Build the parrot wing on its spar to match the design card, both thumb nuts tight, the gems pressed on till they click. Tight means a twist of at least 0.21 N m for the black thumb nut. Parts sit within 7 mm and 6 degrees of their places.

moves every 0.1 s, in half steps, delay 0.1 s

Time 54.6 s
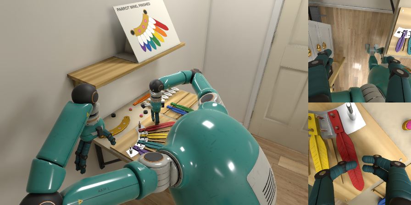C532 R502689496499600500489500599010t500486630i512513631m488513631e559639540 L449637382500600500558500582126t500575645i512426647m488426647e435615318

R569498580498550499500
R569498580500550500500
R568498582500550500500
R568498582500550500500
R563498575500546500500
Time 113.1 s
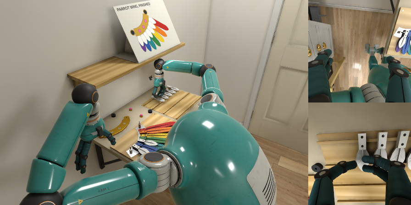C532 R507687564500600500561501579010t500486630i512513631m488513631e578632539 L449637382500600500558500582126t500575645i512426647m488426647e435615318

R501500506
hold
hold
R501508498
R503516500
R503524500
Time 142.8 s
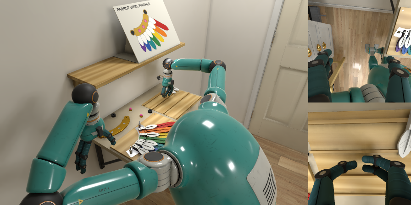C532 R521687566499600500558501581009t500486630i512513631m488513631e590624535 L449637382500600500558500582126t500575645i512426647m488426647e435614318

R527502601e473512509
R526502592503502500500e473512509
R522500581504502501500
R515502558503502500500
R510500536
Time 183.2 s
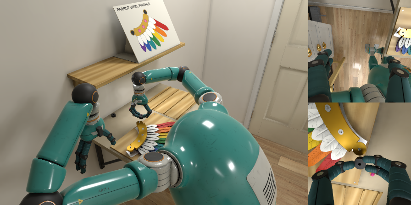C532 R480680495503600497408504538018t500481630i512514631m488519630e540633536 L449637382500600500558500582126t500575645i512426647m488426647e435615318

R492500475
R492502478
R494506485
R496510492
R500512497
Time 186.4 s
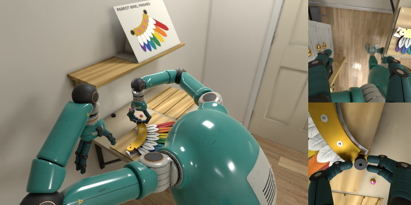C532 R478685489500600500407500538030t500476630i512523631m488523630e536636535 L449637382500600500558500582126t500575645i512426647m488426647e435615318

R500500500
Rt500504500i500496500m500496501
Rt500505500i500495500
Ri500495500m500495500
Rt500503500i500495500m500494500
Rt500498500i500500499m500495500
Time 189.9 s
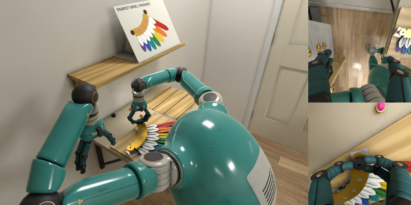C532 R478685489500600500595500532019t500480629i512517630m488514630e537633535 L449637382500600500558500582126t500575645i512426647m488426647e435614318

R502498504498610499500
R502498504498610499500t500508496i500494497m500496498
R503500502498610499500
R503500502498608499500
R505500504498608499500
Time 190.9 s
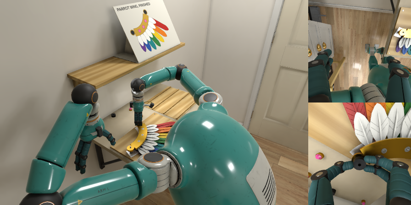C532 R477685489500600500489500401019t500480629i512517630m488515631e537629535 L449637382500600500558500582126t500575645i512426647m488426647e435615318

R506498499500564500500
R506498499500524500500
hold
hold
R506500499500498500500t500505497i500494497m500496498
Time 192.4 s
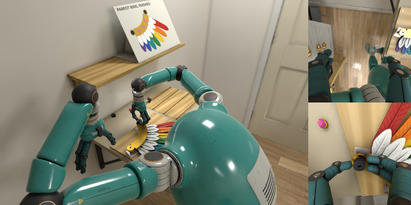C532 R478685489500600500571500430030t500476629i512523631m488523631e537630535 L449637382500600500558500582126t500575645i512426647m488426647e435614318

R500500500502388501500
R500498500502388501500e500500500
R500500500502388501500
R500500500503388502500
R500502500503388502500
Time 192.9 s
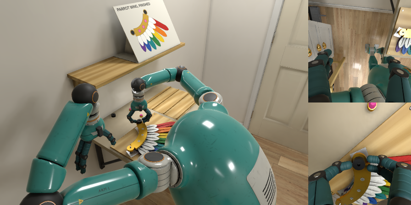C532 R478685489500600500593500536030t500476629i512523631m488523631e537632535 L449637382500600500558500582126t500575645i512426647m488426647e435614318

R500500500502386501500e502500501
R500500500502386501500
R500498500503388502500
R500500500502388501500
R500500500502388501500
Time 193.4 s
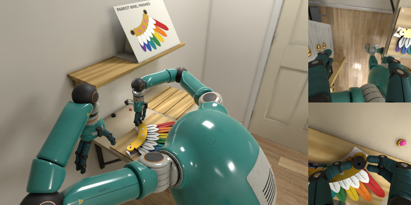C532 R478684489500600500515500599030t500476629i512523631m488523631e536633535 L449637382500600500558500582126t500575645i512426647m488426647e435614318

R500500500502388501500
R500500500503386502500e500500500
R500500500503386502500
R500500500502388501500
R500500500503388500500
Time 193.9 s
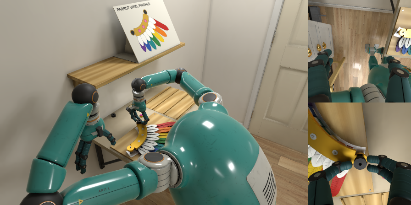C532 R478685489499600500422499563030t500476629i512523631m488523631e536635535 L449637382500600500558500582126t500575645i512426647m488426647e435615318

R500500500503388500500e500500500
R500500500502388501500 Le499500502
R500500500502388501500
R502502501502394501500
R500498500502432501500
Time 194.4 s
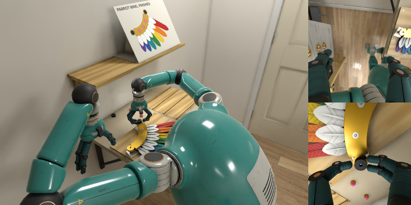C532 R478685489500600500403500475030t500476629i512523631m488523631e536637535 L449637382500600500558500582126t500575645i512426647m488426647e435615318

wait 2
R500500500500500500500
hold
Rt500506501i500496500m500495500
Ri500495500
Rt500505500i500495500m500494500
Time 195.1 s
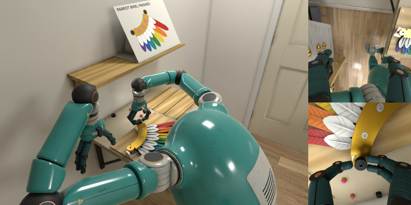C532 R478685489500600500415500447029t500477629i512522631m488523631e536637535 L449637382500600500558500582126t500575645i512426647m488426647e435615318

Rt500503500i500495500m500499500
Rt500497499i500495499m500500499
Rt500498499i500499499m500498499
Rt500502498i500498498m500495498
Rt500506497i500495497m500493497
Rt500507497i500494497m500492497
hold
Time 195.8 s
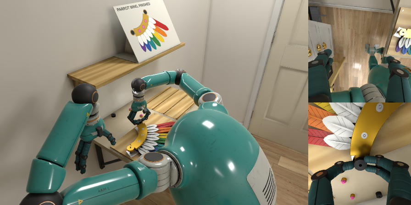C532 R478685489500600500415500447020t500481628i512517630m488519631e536637535 L449637382500600500558500582126t500575645i512426647m488426647e435615318

Ri500493498m500492497
R502500501i500493497
R502500501500502500500
R502500501500512500500t500506497
R500500503498528499500
R500500503498562499500e502494501
R500500503498594499500
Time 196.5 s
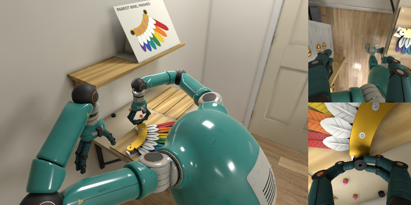C532 R478685489500600500410500456019t500482629i512517630m488518631e536637535 L449637382500600500558500582126t500575645i512426647m488426647e435615318

R502500504498608499500
R502500504498612499500
R502500504500612497500e502492501
R502500504498612496500 Le502496497
R503500505497614498500
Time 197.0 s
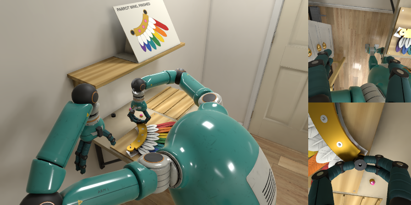C532 R478685489499600500407499537019t500482629i512517631m488518631e536636535 L449637382500600500558500582126t500575645i512426647m488426647e435616319

R503500505498614499500
R505500504498612499500
R505500504498612499500
R505500504497612498500
R505500504497614498500e506492502
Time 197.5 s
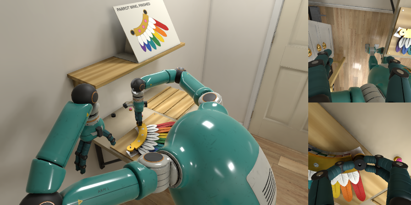C532 R477685489500600501494499600019t500481629i512516630m488517631e536634535 L449637382500600500558500582126t500575645i512426647m488426647e435615318

R506500502498614499500
R506500502498612499500
R504500501498612499500
R504500501498612499500e506490502
R504500501497612500500
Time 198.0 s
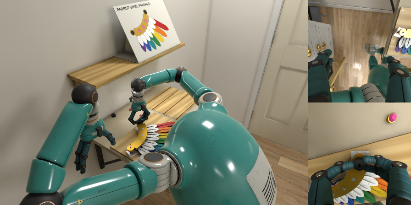C532 R478685489500600500576500565019t500480629i512515630m488517631e536633535 L449637382500600500558500582126t500575645i512426647m488426647e435615318

R504500501497612500500i500496498
R503500500497612498500
R503500500497612498500
R503500500498612499500e504488501
R502500501498612499500
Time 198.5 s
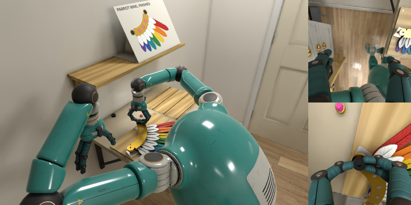C532 R478685489500600500595500468019t500480629i512515630m488517631e536632535 L449637382500600500558500582126t500575645i512426647m488426647e435615318

R502500501498612499500
R502500501498612499500
R502500501498612499500
R502498501498612499500e504488501
R502498501498612499500
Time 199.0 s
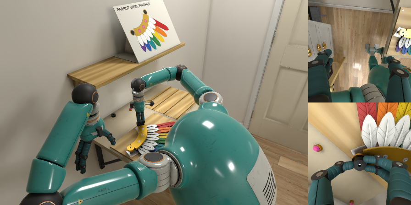C532 R478685489500600500521500402019t500481629i512516630m488517631e537630535 L449637382500600500558500582126t500575645i512426647m488426647e435615318

R502500501498604499500
R502500501500564500500
R502500501500524500500
hold
hold
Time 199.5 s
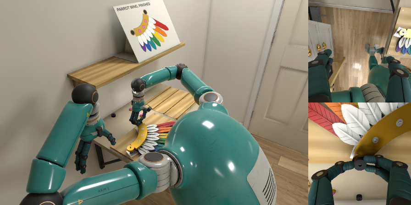C532 R478685489500600500444500417019t500481629i512516631m488518631e537628535 L449637382500600500558500582126t500575645i512426647m488426647e435615318

R500500503500496500500t500505498i500496498m500494497
R502500501502488501500t500502499i500498499m500498499
R502500501502450501500t500499500i500501500m500501500
R502500501503410500500t500498500i500502500m500502500
R502500501503390500500t500496500i500503500m500503500e502500501
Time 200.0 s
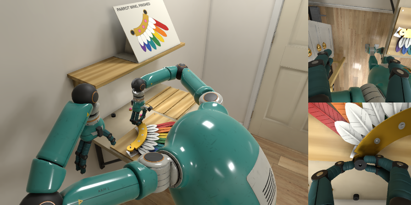C532 R478685489500600500457500410020t500481629i512517631m488519631e537629535 L449637382500600500558500582126t500575645i512426647m488426647e435615318

R500500500502386501500t500495500i500504500m500504500
R500498500502388501500
R500500500502388501500t500498500i500503500
R500500500502388501500i500502500
R500500500502386501500t500500501m500500499
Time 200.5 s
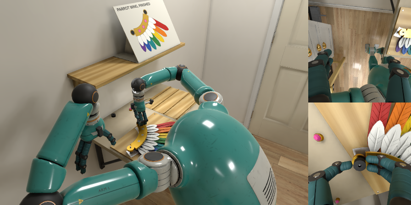C532 R478685489500600500555500417029t500476629i512521631m488523632e537630535 L449637382500600500558500582126t500575645i512426647m488426647e435614318

R500500500502386501500e502500501
R500500500503388502500
R500500500503388502500
R500500500502388501500
R500500500502388501500
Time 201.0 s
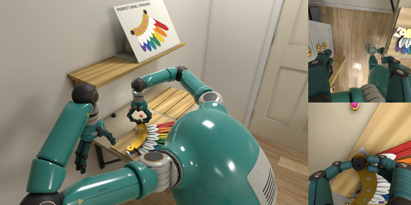C532 R478685489500600500600500506030t500476630i512523631m488523631e537632535 L449637382500600500558500582126t500575645i512426647m488426647e435614318

R500500500502388501500e502500501
R498500499502386501500
R500500500502386501500
R501500498502388501500
R500500500502388501500
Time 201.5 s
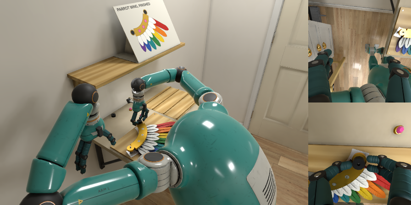C532 R478685489500600500544500590030t500476630i512523631m488523631e537633535 L449637382500600500558500582126t500575645i512426647m488426647e435615318

R500500500503388502500e500502500
R500500500503388502500
R500500500502386501500
R500500500502386501500
R500500500502388501500
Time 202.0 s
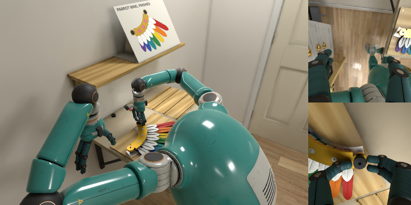C532 R478685489500600500454499589030t500476630i512523631m488523631e536635535 L449637382500600500558500582126t500575645i512426647m488426647e435615318

R500500500502388501500e500500500
R500500500502388501500
R500500500502388501500
R500500500502388501500
R500500500503394502500e500500500
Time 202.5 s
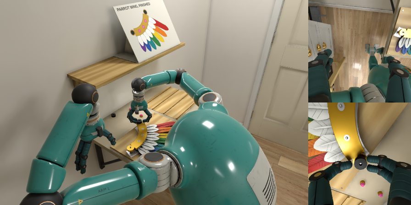C532 R478685489500600500400500495030t500476630i512523631m488523631e536636535 L449637382500600500558500582126t500575645i512426647m488426647e435615318

R500500500502434501500
R500500500501476498500
hold
R500500500500500500500
Rt500505500i500495500m500496500
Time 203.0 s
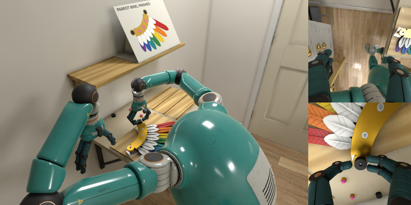C532 R478685489500600500416500447030t500476630i512523631m488523631e536637535 L449637382500600500558500582126t500575645i512426647m488426647e435615318

Rt500506500m500495500
Ri500495500m500495500
Rt500503500i500495500m500495500
Rt500498500i500499500m500499500
Rt500500498i500498498m500498498
Rt500504496i500496497m500496497
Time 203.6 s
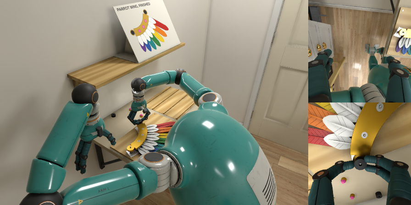C532 R478685489500600500415500447021t500480630i512518631m488519631e536637535 L449637382500600500558500582126t500575645i512426647m488426647e435615318

Rt500506496i500494497m500494497
R502500501i500494497
Rt500506498i500493497m500493497
R502500501500506500500
R502500501500544500500
R502500501498582499500m500492497
R502500501498602499500
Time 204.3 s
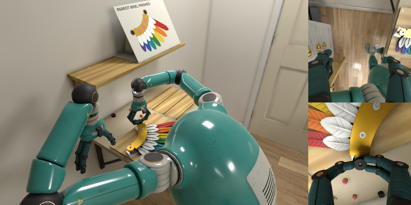C532 R478685489500600500413500451019t500482628i512517630m488519630e536637535 L449637382500600500558500582126t500575645i512426647m488426647e435615318

R500500503498608499500
R502500504498608499500e504488501
R502500504498606499500
R502500504498606499500
R502500504498608499500
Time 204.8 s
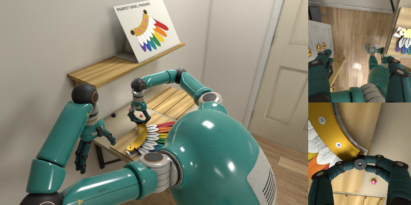C532 R478685489500600500413500550019t500481629i512517631m488518630e536635535 L449637382500600500558500582126t500575645i512426647m488426647e435615318

R502500504498608499500
R503500502498608499500
R505500504497608498500
R505500504496606499500e509490502
R503500502498606499500 Le500500500
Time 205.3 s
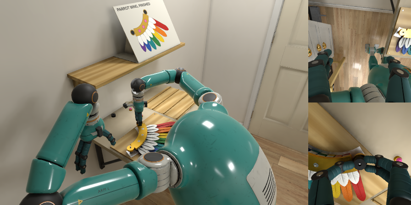C532 R478685489500600500493500600019t500481629i512516630m488517630e536635535 L449637382500600500558500582126t500575645i512426647m488426647e435615318

R503500502498608499500
R503500502498608499500m500495498
R503500502498608499500e504488501
R503500502498606499500
R503500502498606499500
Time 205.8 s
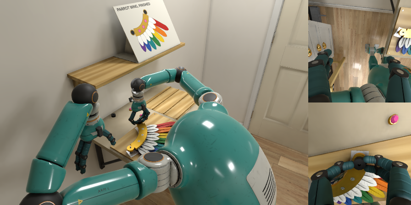C532 R478685489500600500579500561019t500480629i512516630m488516630e536633535 L449637382500600500558500582126t500575645i512426647m488426647e435615318

R503500502498606499500
R503500502497608500500
R503500502497608500500
R503500502498608499500e503488500
R503500502498608499500
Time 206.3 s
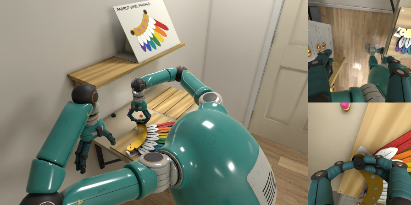C532 R478685489500600500595500469019t500480629i512516630m488517630e537632535 L449637382500600500558500582126t500575645i512426647m488426647e435615318

R503500502498608499500
R503500502498606499500
R503500502498606499500
R503500502498608499500e504490501
R503500502498608499500
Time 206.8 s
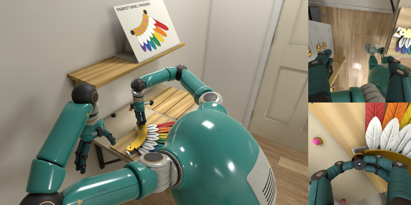C532 R478685489500600500527500404019t500480629i512516630m488517631e537630535 L449637382500600500558500582126t500575645i512426647m488426647e435615318

R503500502498608499500
R503500502497600500500
R503500502497564500500
hold
hold
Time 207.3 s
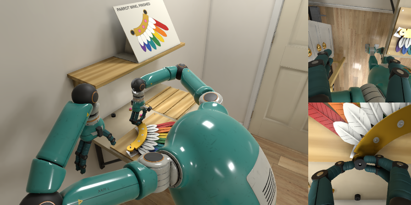C532 R478685489500600500445500416019t500481629i512517631m488518631e537629535 L449637382500600500558500582126t500575645i512426647m488426647e435615318

hold
Rt500503499i500497499m500497499
R502498501503490500500t500500501i500499500m500499500
R502500501503450500500t500498500i500501500m500501500
R503500500502410501500t500497500i500503500m500503500e500502500
R503500500502392501500t500496500i500504500m500504500
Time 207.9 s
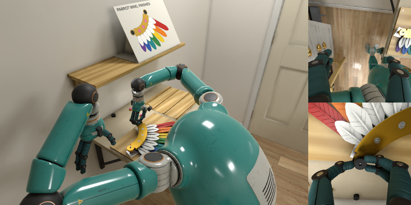C532 R478685489500600500457500410021t500481630i512518631m488519631e537629535 L449637382500600500558500582126t500575645i512426647m488426647e435615318

R500500500502388501500t500496500i500504500m500504500
R499500502502388501500t500498500i500503500e502502501
R499500502502388501500t500499500
R500500500502386501500m500500499
R500500500502386501500
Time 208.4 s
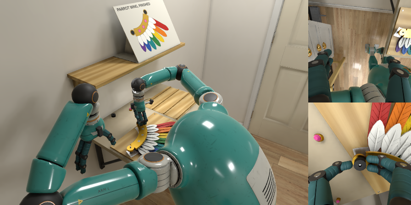C532 R478685489500600500546500411029t500476629i512522631m488523631e537630535 L449637382500600500558500582126t500575645i512426647m488426647e435615318

R500500500503388502500
R500500500503388502500e500502500
R501500498502388501500
R500500500502388501500
R500500500502386501500
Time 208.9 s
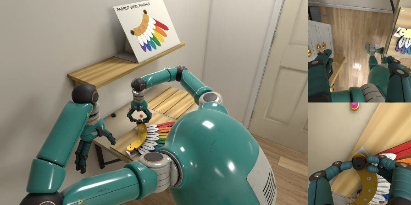C532 R478685489500600500600500505030t500476630i512522631m488523630e537632535 L449637382500600500558500582126t500575645i512426647m488426647e435615318

R500500500502386501500e500500500
R500500500502388501500
R500500500503388502500
R500500500503388502500
R500500500502388501500
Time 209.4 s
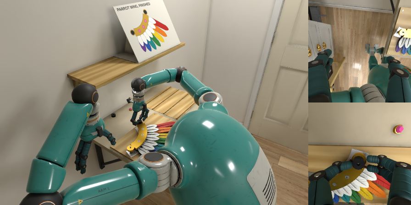C532 R478685489500600500554500584030t500476630i512522631m488523630e537633535 L449637382500600500558500582126t500575645i512426647m488426647e435615318

R500500500502388501500
R500500500502388501500e502500501
R501500498502386501500
R500500500502388501500
R500500500503388502500
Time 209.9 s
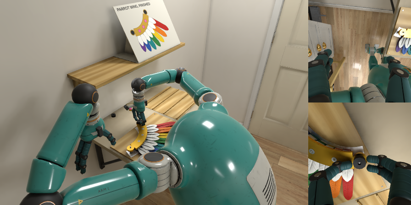C532 R478685489500600500446500584030t500476630i512523631m488523630e536635535 L449637382500600500558500582126t500575645i512426647m488426647e435615318

R500500500503388502500
R500500500502386501500e500500500
R500500500503386500500
R500500500503388500500
R500500500502396501500
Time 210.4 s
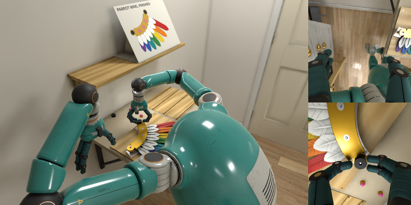C532 R478685489500600500400500505030t500476630i512523631m488523630e536636535 L449637382500600500558500582126t500575645i512426647m488426647e435615318

R500500500502434501500
R500500500500476500500
R500500500500496500500
hold
Rt500505500i500495499m500496500
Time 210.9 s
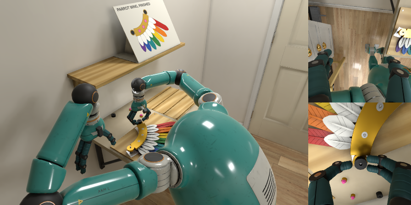C532 R478685489500600500415500447030t500476630i512523631m488523630e536637535 L449637382500600500558500582126t500575645i512426647m488426647e435615318

Ri500494499m500495500
Rt500505500
Rt500503500i500499500m500500501
Rt500498500m500499500
Rt500501498i500497498m500497498
Rt500504497i500494497m500494497
Rt500506496i500493497m500493497
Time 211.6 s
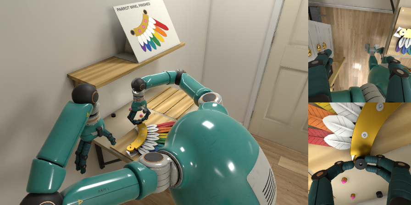C532 R478685489500600500415500448022t500480629i512518630m488519630e536637535 L449637382500600500558500582126t500575645i512426647m488426647e435615318

Rt500505497
Rt500506498i500493498m500493498
R502500501500508500500
R502500501498546499500
R502500501498588499500t500506497i500493497e504488501
R502500501498608499500
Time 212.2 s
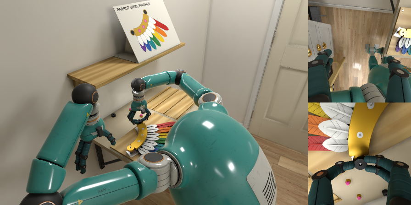C532 R478685489500600500405500468019t500481629i512517631m488518631e536637535 L449637382500600500558500582126t500575645i512426647m488426647e435615318

R500500503498614499500
R500500503498616499500
R502500504498616499500
R502500504498614499500
R502500504497614498500e506488502
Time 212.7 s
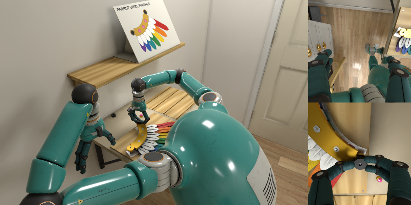C532 R478685489499600500424499565019t500481629i512517631m488518631e536636535 L449637382500600500558500582126t500575645i512426647m488426647e435614318

R502500504497614498500
R502500504498616499500
R505500504498616499500
R505500504498614499500
R505500504497614498500
